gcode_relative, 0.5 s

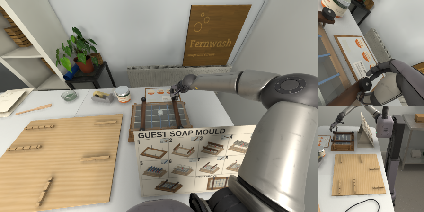R 594 -149 103, 0 0 -100, 97 26 0, 37, tips 12 14 104, 20 64 105, 5 64 105, -8 34 55. Base. Head -6 49. Camera 129 -9 562, 66 -6 -75, -10 -100 0

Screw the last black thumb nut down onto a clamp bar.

G91 G1 X0.0 Y0.0 Z0.0 A0.0 B0.0 C0.0 S21.2
M100 (thumb) 0.4 8.3 0.0
M100 (index) 0.0 -8.5 0.0
M100 (middle) 0.0 -9.4 0.1
